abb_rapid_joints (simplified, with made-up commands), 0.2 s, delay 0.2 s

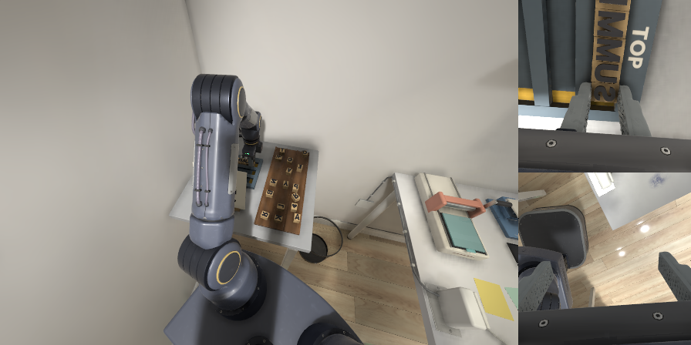R joints 33 -6 16 69 -19 110 -25, 296 -420 1234, 0 0 -100, 0 -100 0, 110. L joints 5 37 -27 90 -3 47 88, 474 406 838, 0 0 -100, 93 37 0, 27. Torso joints 476. Base. Head 36 52. Camera 33 44 1483, 50 36 -79, 59 -81 0
T_ROB_R: MoveAbsJ [33.0,-6.3,15.9,68.7,-18.6,110.4,-24.7], v10, fine, tool0;
T_ROB_R: g_MoveTo 110.0;
T_ROB_L: MoveAbsJ [5.3,37.2,-26.9,89.7,-3.0,47.0,87.8], v10, fine, tool0;
T_ROB_L: g_MoveTo 27.1;
Set_torso [476.3];
Set_base [0.0,0.0,0.0];
Set_head [36.1,51.9];

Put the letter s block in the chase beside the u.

T_ROB_L: MoveAbsJ [5.3,37.4,-27.0,89.5,-2.9,47.1,88.1], v10, fine, tool0;
T_ROB_L: g_MoveTo 42.1;
Set_base [0.1,0.0,0.0];
Set_head [36.0,51.9];
